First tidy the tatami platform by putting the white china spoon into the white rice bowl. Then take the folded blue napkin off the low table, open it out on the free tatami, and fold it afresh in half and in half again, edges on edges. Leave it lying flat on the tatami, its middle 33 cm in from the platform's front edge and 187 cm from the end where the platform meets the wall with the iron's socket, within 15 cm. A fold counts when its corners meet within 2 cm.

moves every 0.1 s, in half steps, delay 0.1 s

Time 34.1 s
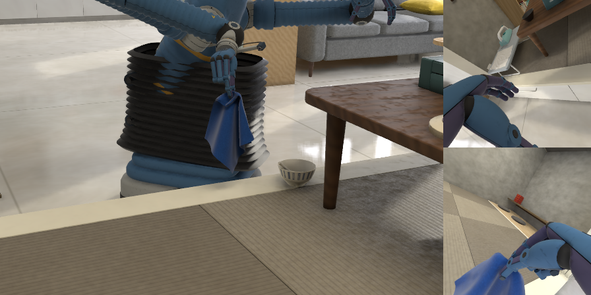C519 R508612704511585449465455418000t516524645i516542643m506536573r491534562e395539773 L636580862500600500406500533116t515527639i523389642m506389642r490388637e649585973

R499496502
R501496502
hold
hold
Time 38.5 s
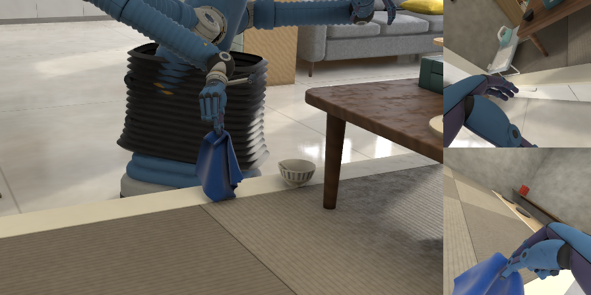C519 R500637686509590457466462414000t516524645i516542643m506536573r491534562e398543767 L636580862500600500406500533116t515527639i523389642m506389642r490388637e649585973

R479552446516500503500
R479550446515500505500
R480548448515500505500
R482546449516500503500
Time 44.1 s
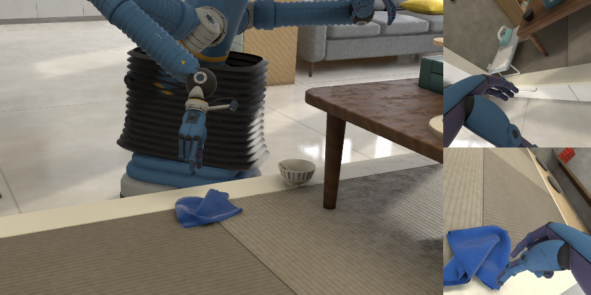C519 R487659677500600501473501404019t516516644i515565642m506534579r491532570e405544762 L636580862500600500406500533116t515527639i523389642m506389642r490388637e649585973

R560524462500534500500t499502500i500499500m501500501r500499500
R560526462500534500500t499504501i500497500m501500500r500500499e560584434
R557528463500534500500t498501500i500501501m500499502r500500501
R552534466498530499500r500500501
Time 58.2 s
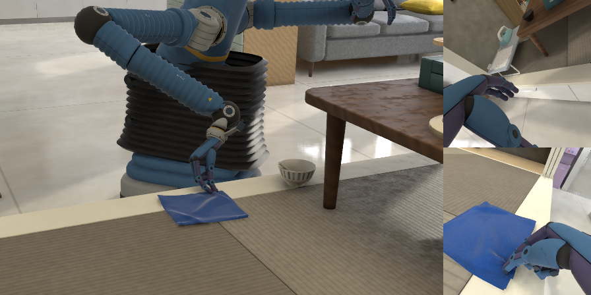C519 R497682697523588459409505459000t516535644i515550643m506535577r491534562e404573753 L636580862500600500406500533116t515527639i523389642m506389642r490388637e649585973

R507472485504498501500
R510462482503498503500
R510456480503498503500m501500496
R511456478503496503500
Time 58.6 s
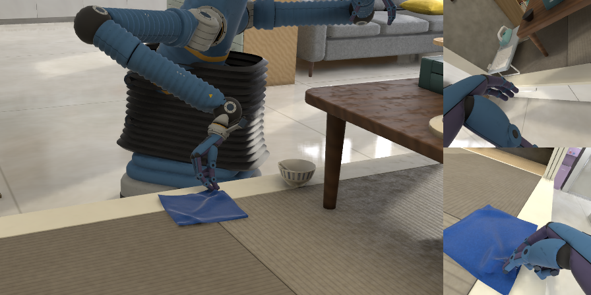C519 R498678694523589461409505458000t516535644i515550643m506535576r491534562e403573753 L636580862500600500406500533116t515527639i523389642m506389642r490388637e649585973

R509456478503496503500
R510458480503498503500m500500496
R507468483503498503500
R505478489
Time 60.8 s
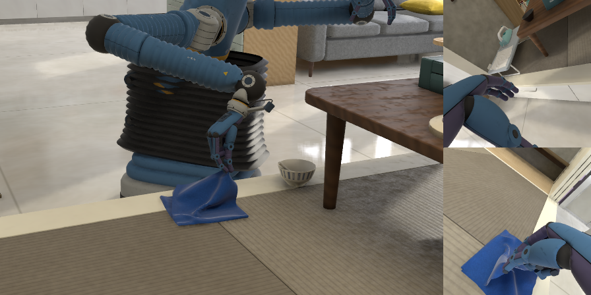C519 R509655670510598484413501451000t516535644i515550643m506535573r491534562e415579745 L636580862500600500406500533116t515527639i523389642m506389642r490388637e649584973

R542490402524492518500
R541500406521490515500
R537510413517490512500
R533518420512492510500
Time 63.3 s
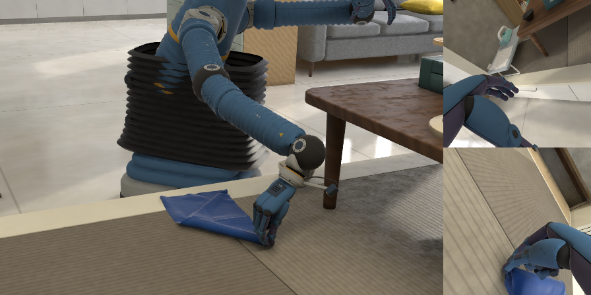C519 R533681613491599511423500436000t516535644i515550643m507535574r491533563e494610730 L636580862500600500406500533116t515527639i523389642m506389642r490388637e649584974

Rt498489500m500500503r500499505
Rm500500503r500499502
Rm500500503
hold
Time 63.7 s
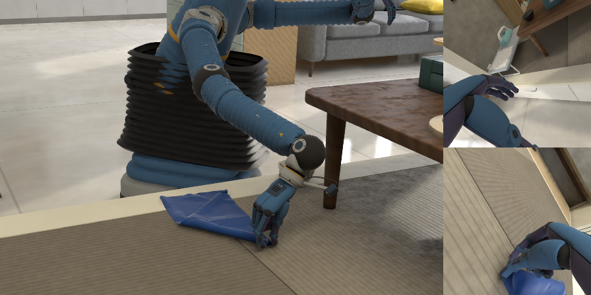C519 R533681613491599511423500436009t516523644i515561642m506533578r491531571e493610730 L636580862500600500406500533116t515527639i523389642m506389642r490388637e649584974

hold
R498480508499498498500t499501500i500498500m500502502
R495464511497494497500t499504500i500495498m500502501r500500499e464486493
R487436521495488494500t499501500i500498500m500501502r501500500
R485418535495480494500r500500501
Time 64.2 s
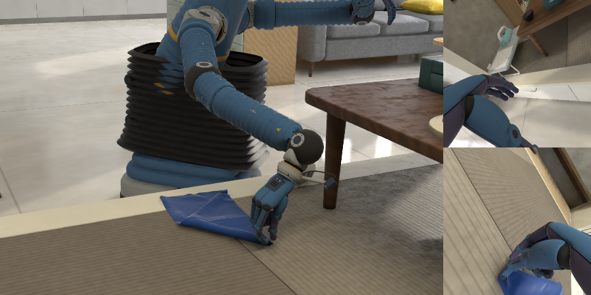C519 R532677614492599509425500433005t516526644i515558642m506533578r491531570e488608729 L636580862500600500406500533116t515527639i523389642m506389642r490388637e649585973

R481426551497474497500r500500501
R478450565500468500500
R477476570503466503500
R478488573505466506500
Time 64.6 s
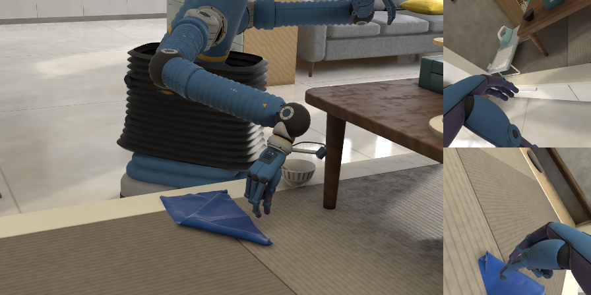C519 R528665625491599505440498420006t516525644i515560643m506533579r491531571e462599729 L636580862500600500405500533116t515527639i523389642m506389642r490388637e649585974

R478494573507466506500
R478494573507466506500t499499499m500501502
R476492572507466506500 L499496504
R478492573507466506500
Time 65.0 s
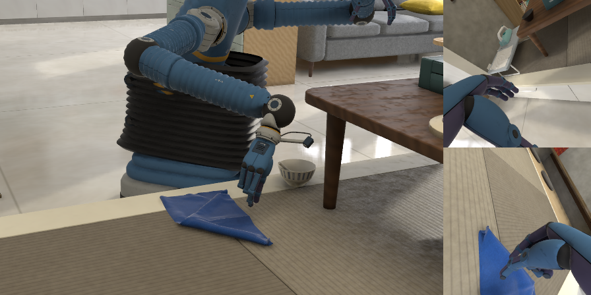C519 R524665640485599505462498408006t516526644i515560643m506533579r491531571e443592733 L636580862500600500406500533116t515527639i523389642m506389642r490388637e649585973

R479494571507466506500m500501502
R479494571505466506500e446478521
R476494572505466506500e449474522
R478494573507466506500e451476523
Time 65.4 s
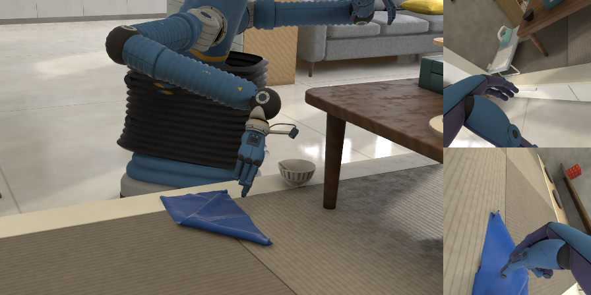C519 R518664655479598503486500401005t516527644i515560643m506534580r491531571e429584738 L637580862500600500406500533116t515527639i523389642m506389642r490388637e649585974

R477500577506466508500m500501502e458472523
R479502577504466507500e457472525
R478512581504466507500
R479518583504468507500
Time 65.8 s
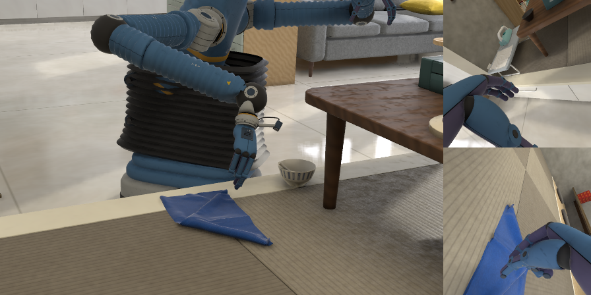C519 R513665670472596499511502401005t516527644i515560643m506534580r491531571e418577744 L636580862500600500406500533116t515527639i523389642m506389642r490388637e649585973

R477526589502468509500
R478534587502470509500
R486526567502478507500e484494510
R491516543503488505500t499497499e495502503
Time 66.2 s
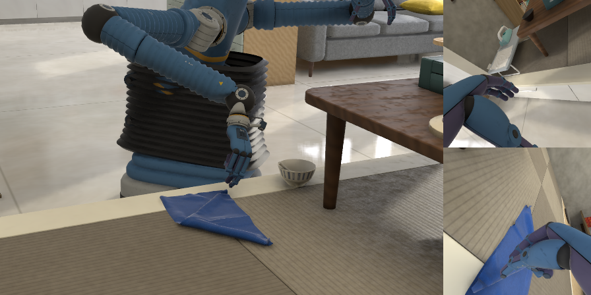C519 R509672688467594493532505405005t516527644i515560643m506534580r491531571e410571749 L636580862500600500406500533116t515527639i523389642m506389642r490388637e649585973

R496506520
R498500508500498500500
Rm500501502
R498494499
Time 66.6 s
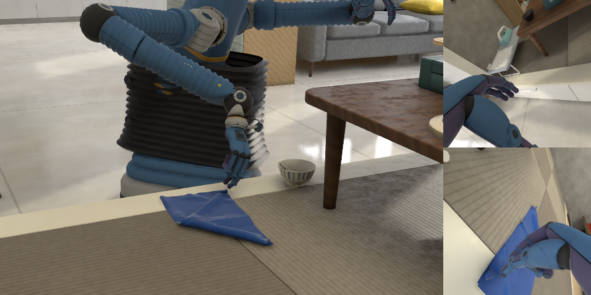C519 R508674691466594492536505407004t517528644i515560643m506534580r491531571e408570750 L637580862500600500406500533116t515527639i523389642m506389642r490388637e649585973

Rt499496498
R499498502
R499504504
R498514506
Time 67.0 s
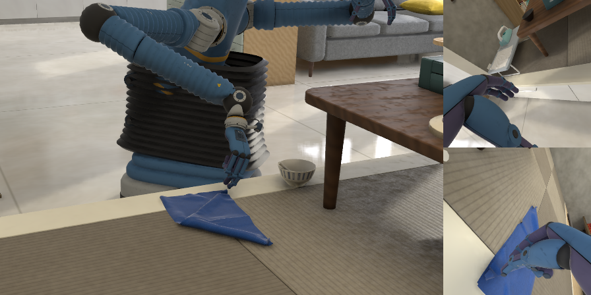C519 R508674691466594492536506407002t517530644i515560643m506535581r491531571e408570750 L636580862500600500406500533116t515527639i523389642m506389642r490388637e649585973

R496524507
R496528507
R498524506
R501516504m500500501
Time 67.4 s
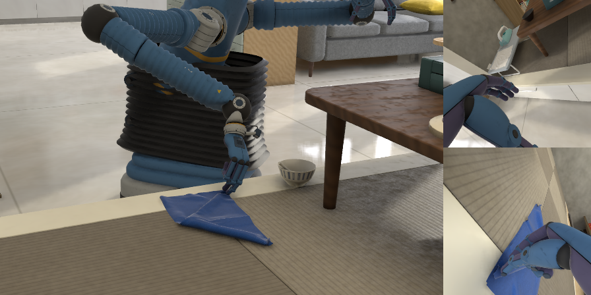C519 R507680692466594493536506407002t517530644i515560643m506535581r491531571e410571750 L637580862500600500406500533116t515527639i523389642m506389642r490388637e649585973

R499510502t499493499
Rt498493499
R499500502m501500500
Rt498493500
Rt497492500
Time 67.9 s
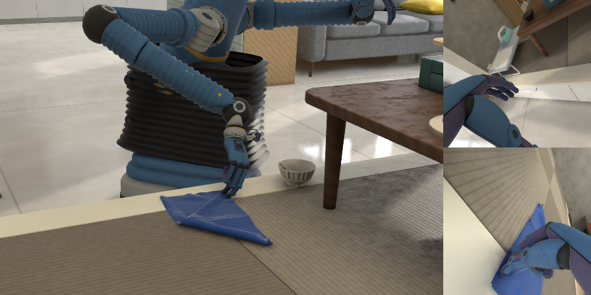C519 R508682693466594492536505407003t517529644i515559642m506534581r491531571e411571749 L636580862500600500406500533116t515527639i523389642m506389642r490388637e649585973

Rt497492500
hold
Rt499503500i500497500
R498498501t499505500i500495500
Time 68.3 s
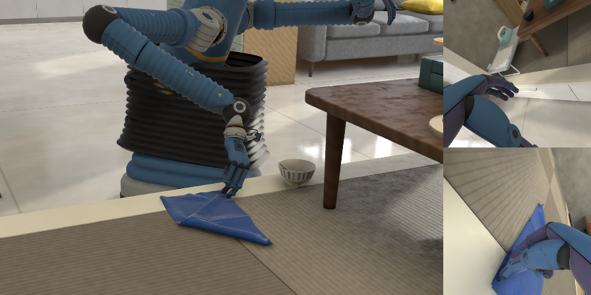C519 R508682693466594492536505407007t516524644i515558642m507533581r491531571e411571749 L636580862500600500406500533116t515527639i523389642m506389642r490388637e649585973

hold
Rt499505500i500495500
Rt499505500i500495500
R499498502i500495500
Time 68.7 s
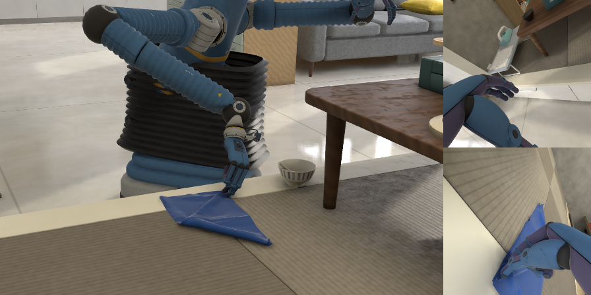C519 R508682693466594492536505407001t516528644i515553642m507534581r491531571e411571749 L636580862500600500406500533116t515527639i523389642m506389642r490388637e649585973

Rt499504500i500495500
Rt499504500i500494500
Rt499504499i500494499
Rt499504499i500494499
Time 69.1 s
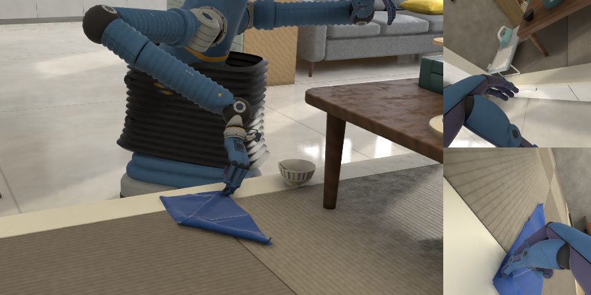C519 R508682693466594492536505407000t516530644i515547643m507535581r491531571e411571749 L636580862500600500406500533116t515527639i523389642m506389642r490388637e649585973

Rt499505499
Rt500503500i501495498m500499499r500500499
Rt500507500i502492497m500500496r500500496
hold
Rm500500496r500500496
Rm500500496r500501496
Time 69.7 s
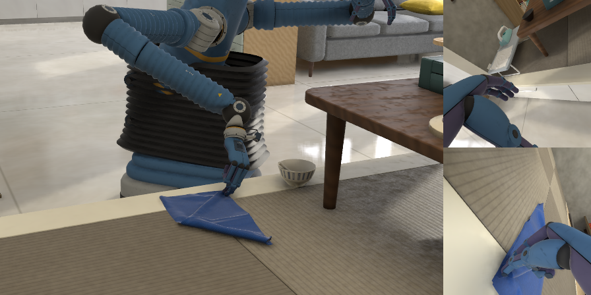C519 R508682693466594492536505407000t516530644i515546643m507535579r491531568e411571749 L636580862500600500406500533116t515527639i523389642m506389642r490388637e649585973

Rm500500496
Rm500500496r500501497
Rr500501498
Rm500500496
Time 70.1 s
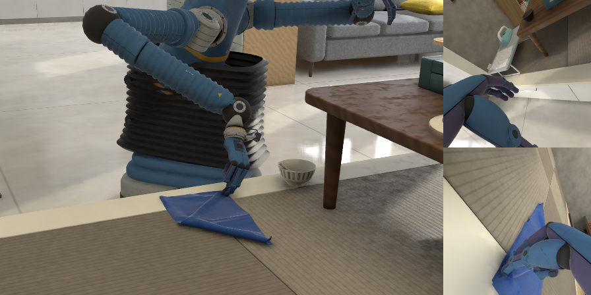C519 R508682693466594492536505407000t516530644i516546643m506535577r491533562e411571749 L636580862500600500406500533116t515527639i523389642m506389642r490388637e649585973

Rr500501499
hold
Rm501500496
hold
hold
Rm500500496
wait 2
R496492499
R493484494501500498500m501500496
R489468486499500496500
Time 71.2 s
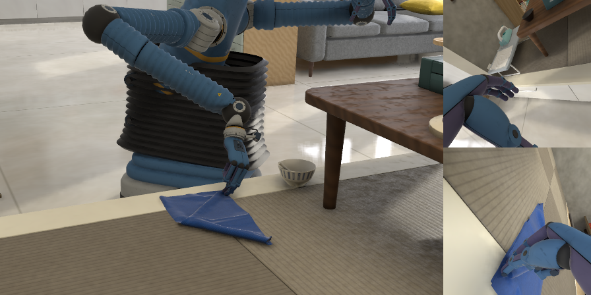C519 R507681692466594493536506407000t516530644i516546643m506535575r491534562e411571749 L637580862500600500406500533116t515527639i523389642m506389642r490388637e649585973

R485456479498500493500
R482450476498498493500e481492515
R482450476498498493500m500500496e481492515
R484452476498498493500e481494515
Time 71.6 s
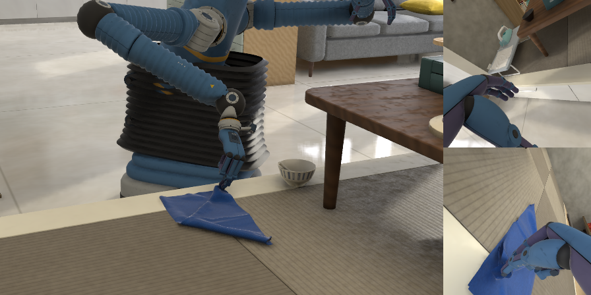C519 R505673688470595491537503407000t516530644i516546643m507535575r491534562e406568752 L636580862500600500406500533116t515527639i523389642m506389642r490388637e649585973

R484454478497500495500
R488462484499500496500
R493474489
R495486494
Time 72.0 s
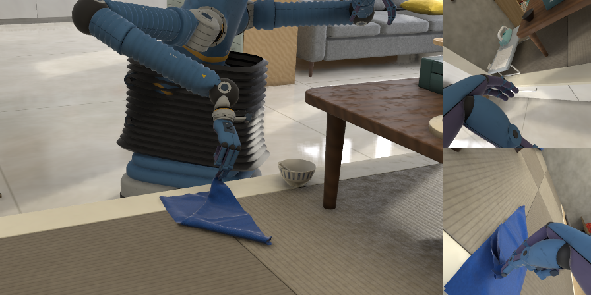C519 R502666683474596490537501407000t516530644i516546643m506535574r491534562e402566756 L637580862500600500406500533116t515527639i523389642m506389642r490388637e649585973

R498494499498500499500
hold
hold
hold
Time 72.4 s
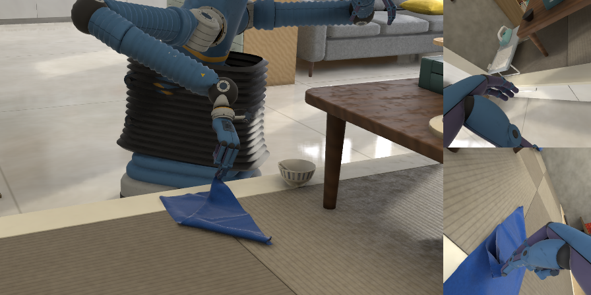C519 R502665683474596490537500407000t516530644i516546643m506535574r491534562e401566757 L636580862500600500406500533116t515527639i523389642m506389642r490388637e649585973

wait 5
R494484492499498498500
R489470482497498495500
R477444464494496492500
R470426447491494489500e472492525
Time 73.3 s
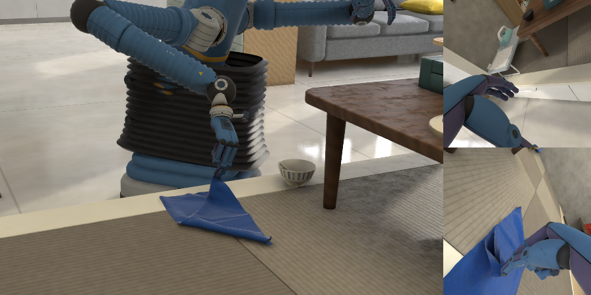C519 R501663681476596489538499408000t516530644i516546643m506535574r491534562e400565758 L636580862500600500406500533116t515527639i523389642m506389642r490388637e649585973

R463420435488494486500e469496526
R461424430486494483500e474498524 L498498501
R458434425486494483500e480500519
R455446420486492485500e486504512
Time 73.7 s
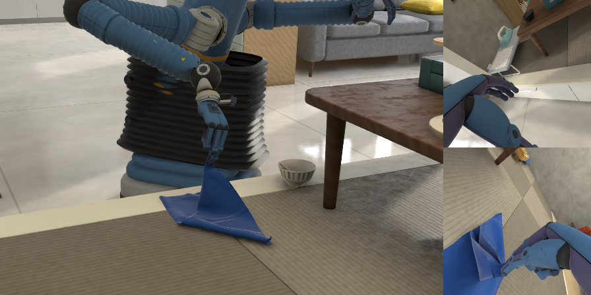C519 R495648667486597481541488410000t516530644i516546643m506535574r491534562e393562764 L636580862500600500405500533116t515527639i523389642m506389642r490388637e649585973

R453460413486492483500e490510505
R451470408486492483500e496516499
R451484406484492483500
R454494409484492483500
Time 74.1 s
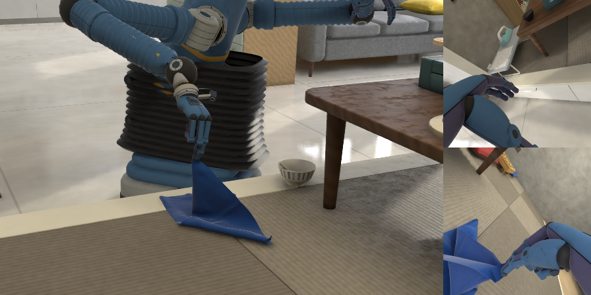C519 R486639648498596471544475414000t516530644i516546643m506535574r491534562e390563767 L636580862500600500406500533116t515527639i523389642m506389642r490388637e649585973

R454504411486494483500
R455512413488494486500
R460522419489494488500
R463528428488496490500
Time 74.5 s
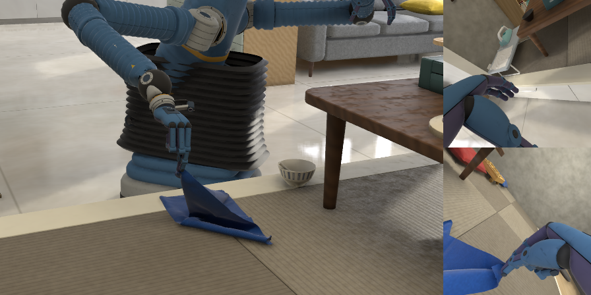C519 R477641628511592463545462419000t516530644i516545643m506535574r491534562e393565764 L636580862500600500406500533116t515527639i523389642m506389642r490388637e649585973

R471528443492498491500
R479524458493498494500
R481520465495498496500
R478524462495498494500
